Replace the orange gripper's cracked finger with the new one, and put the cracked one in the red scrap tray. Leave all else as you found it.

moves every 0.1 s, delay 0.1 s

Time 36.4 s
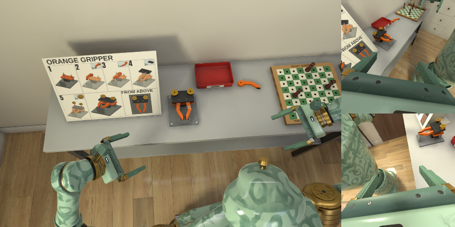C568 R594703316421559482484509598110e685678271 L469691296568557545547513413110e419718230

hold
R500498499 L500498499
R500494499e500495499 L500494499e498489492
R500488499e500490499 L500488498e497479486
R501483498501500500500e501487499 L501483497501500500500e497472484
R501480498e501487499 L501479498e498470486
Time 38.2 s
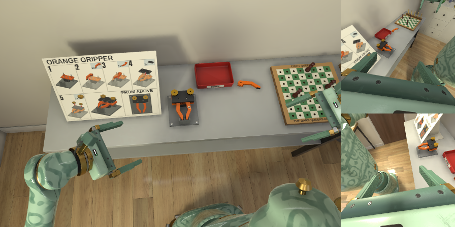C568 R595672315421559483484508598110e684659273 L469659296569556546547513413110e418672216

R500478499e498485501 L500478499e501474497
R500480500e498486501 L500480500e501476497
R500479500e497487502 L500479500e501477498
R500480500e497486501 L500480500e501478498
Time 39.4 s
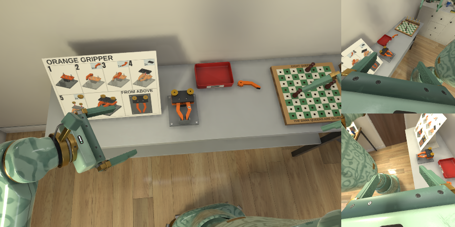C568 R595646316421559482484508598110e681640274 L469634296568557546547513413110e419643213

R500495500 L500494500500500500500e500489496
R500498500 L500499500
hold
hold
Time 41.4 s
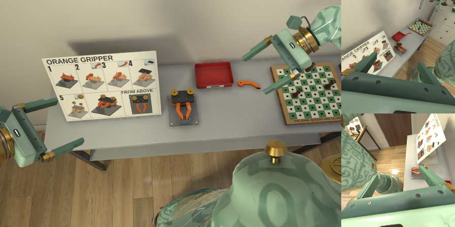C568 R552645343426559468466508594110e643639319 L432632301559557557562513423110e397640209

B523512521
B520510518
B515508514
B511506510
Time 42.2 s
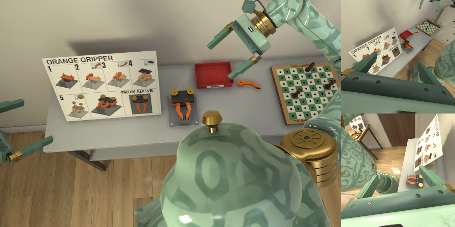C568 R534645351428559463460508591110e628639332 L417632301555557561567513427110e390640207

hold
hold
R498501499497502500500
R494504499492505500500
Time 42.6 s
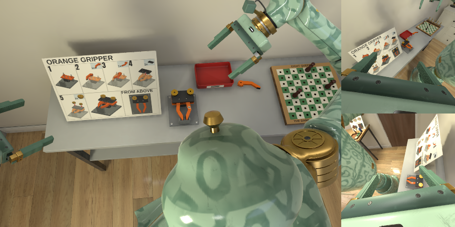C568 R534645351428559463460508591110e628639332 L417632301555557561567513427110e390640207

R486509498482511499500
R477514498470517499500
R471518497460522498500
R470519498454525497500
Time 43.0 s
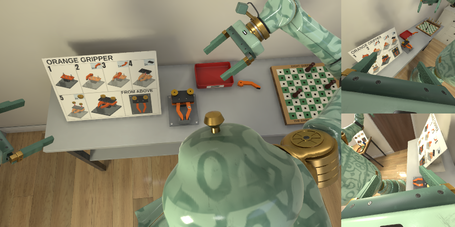C568 R528648351423550460473531591110e627642332 L417632301555557561567513427110e390640207

R471518499450525497500
R473517500449523497500
R476517503449522497500
R478516505448522498500
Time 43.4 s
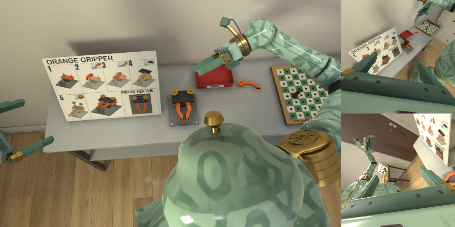C568 R515657351410523463504589545110e624654330 L418632301555557561567513427110e390640207

R480515507448521499500
R483515508448520499460
R485516511448519500460
R487516514448519501460
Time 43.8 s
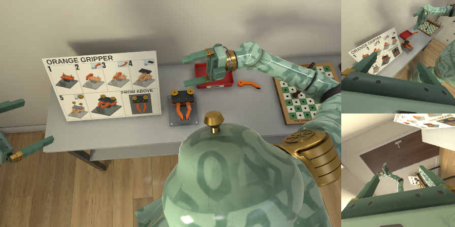C568 R507664354402503482509595470080e623662326 L418632301555557561567513427110e390640207

R489516516448519502474
R491517517447519503500
R493518518448520503500
R494520520448521503500
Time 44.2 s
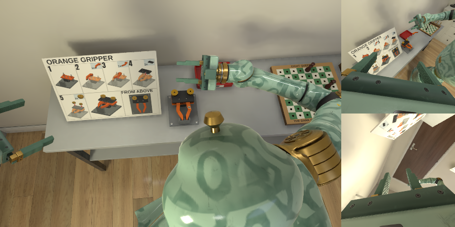C568 R503671361401496510489549413044e622667323 L418632301555557561567513427110e390640207

R495521520449522502500
R495523518449522499500
R495524513451521494500
R496526508454519488500
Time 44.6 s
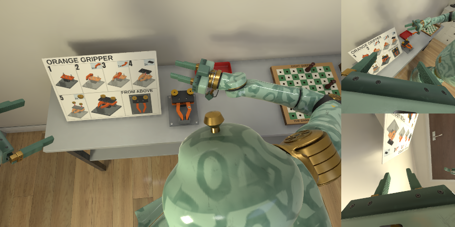C568 R500680369408513538460479411044e619667327 L418632301555557561567513427110e390640207

R500528502458516482500
R505530496461513477500
R511533493460514475500
R516535493459518474500
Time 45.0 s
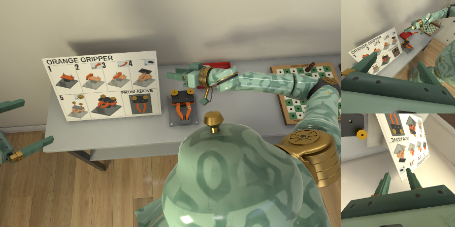C568 R500690370424552539436450442044e613661335 L417632301555557561567513427110e390640207

R520535495460526475500
R522534499463532476500
R524532503468539477500
R524529506473542477500
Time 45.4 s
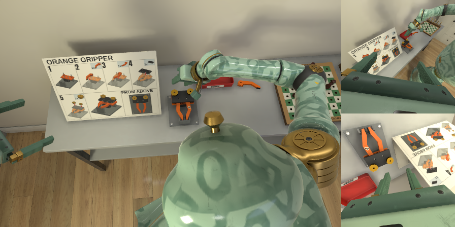C568 R509706368463592516408462507044e599657345 L417632301555557561567513427110e390640207

R523524507481541478500
R521518506487536480500
R515511504493525486500
R508505503497514493500
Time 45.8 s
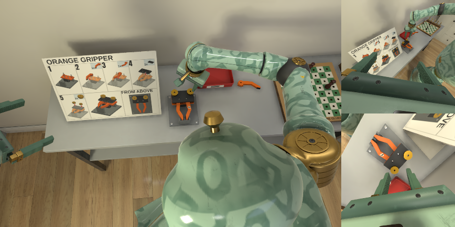C568 R518715370496600501421496561044e589655349 L417632301555557561567513427110e390640207

R503502501499505497500
R501500500
hold
hold
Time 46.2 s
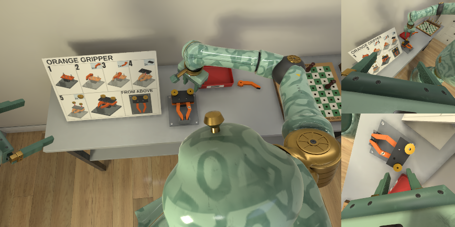C568 R519716371500600500426500567044e588655349 L417632301555557561567513427110e390640207

R500502500500501500500
R500506499
R501514499500503500500
R501522499500504500500
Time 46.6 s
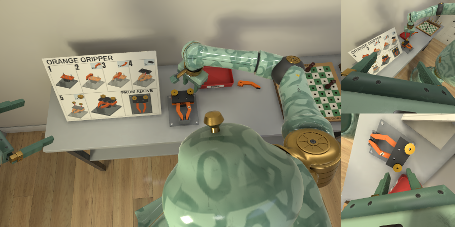C568 R519719370500600500427500569044e587656349 L417632301555557561567513427110e390640207

R500526499501505500500
R500524499501505501500
R501517499
R501509499500502500474
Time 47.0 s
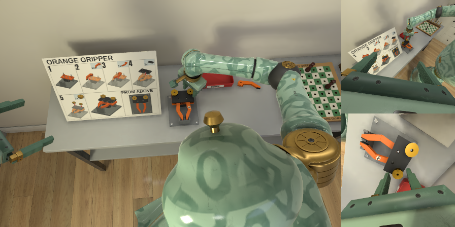C568 R519729370500600500432500573044e587661347 L417632301555557561567513427110e390640207

R500504499
R500501500
hold
R500500500500497500500
R500500500500480500500
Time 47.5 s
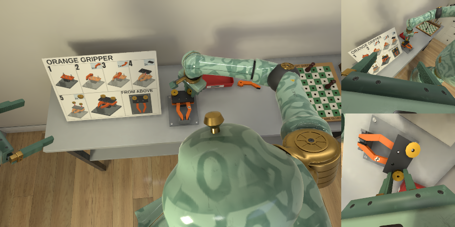C568 R519730370500600500432500574029e586661347 L417632301555557561567513427110e390640207

R500500500500460500500
R500500500500448500500
R500500500500444500500
R500500500500442500500
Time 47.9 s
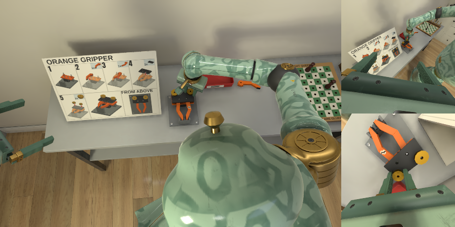C568 R519730370500600500406500535028e586661346 L418632301555557561567513427110e390640207

R500500500500442500500
R499500500500442500500
R499500500500442500500
R499500500500442500500
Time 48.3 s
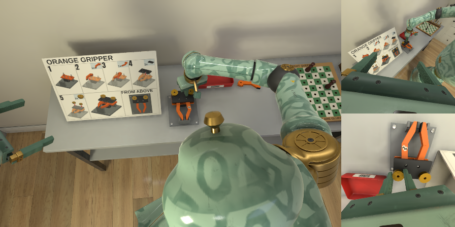C568 R519730370500600500416500445028e586662346 L418632301555557561567513427110e390640207

R499500500500441500500
R499500500500441500500
R499500500500442500500
R499500500500442500500
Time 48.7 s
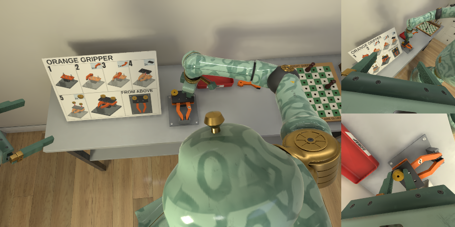C568 R520730370500600500485500401028e586663346 L418632301555557561567513427110e390640207

R499500500500441500500
R499500500500441500500
R499500500500442500500
R499500499500442500500
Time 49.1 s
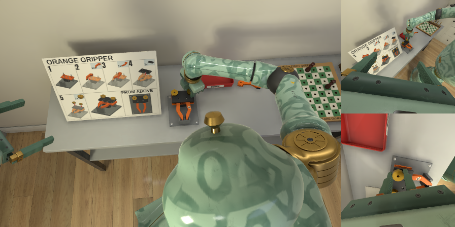C568 R520730370500600500564500423028e586663345 L418632301555557561567513427110e390640207

R499500499500442500500
R499500499500442500500
R499500499500442500500
R499500499500442500500
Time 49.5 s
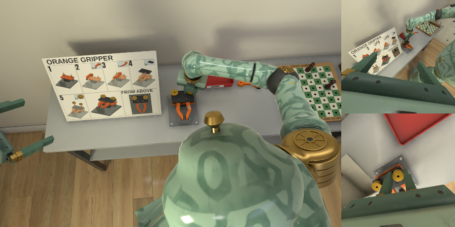C568 R519730370500600501600500496028e586664345 L418632301555557561567513427110e390640207

R499500499500442500500
R499500499500441500500
R500500499500442500500
R500500499500445500500
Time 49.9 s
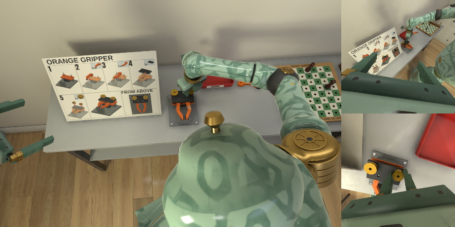C568 R519730370500600501570500571028e587665345 L418632301555557561567513427110e390640207

R500500500500450500510
R500500500500468500500
R500499500
hold
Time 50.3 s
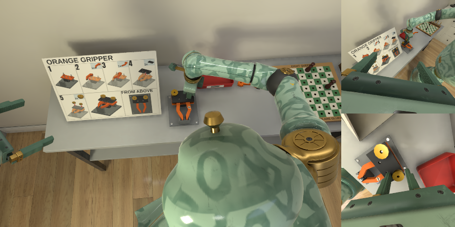C568 R519730370500600500520500598038e586665345 L417632301555557561567513427110e390640207

hold
hold
R500500500500521500500
R500500500500541500500
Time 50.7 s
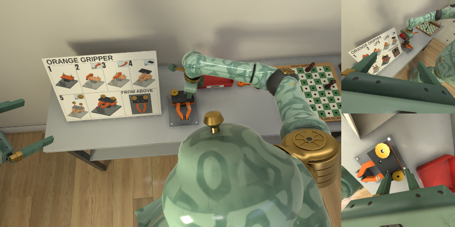C568 R519729370500600500530500596038e587665345 L417632301555557561567513427110e390640207

R500500499500553500500
R501499499500557500500
R501499500500558500500
R500500500500558500500
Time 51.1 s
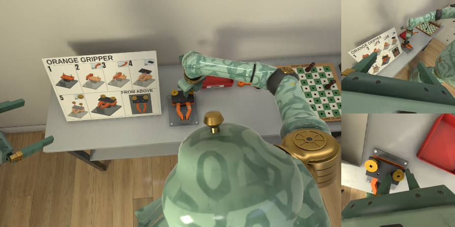C568 R519729370500600501589500546038e587664345 L417632301555557561567513427110e390640207

R500500499499558500500
R500500499499558500500
R500500500500559500500
R500500500500558500500
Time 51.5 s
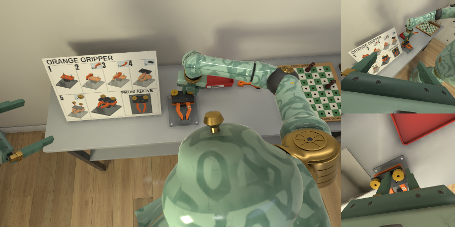C568 R519730370500600500593500464038e587664345 L417632301555557561567513427110e390640207

R500499500500558500500
R500499500500559500500
R500499499500558500500
R501500499500558500500
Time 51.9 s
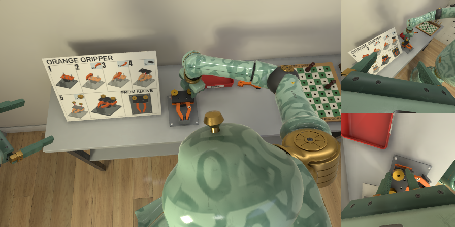C568 R519729370500600501536501407038e587663346 L417632301555557561567513427110e390640207

R501500500499558500500
R500500500499559500500
R500499500500558500500
R500499499500558500500
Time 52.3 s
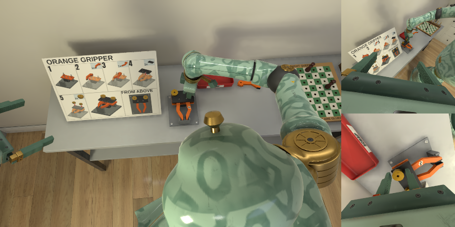C568 R519730370500600500465500406038e586662346 L417632301555557561567513427110e390640207

R500499500500558500500
R500500500500558500500
R500500500500559500500
R500500499500559500500
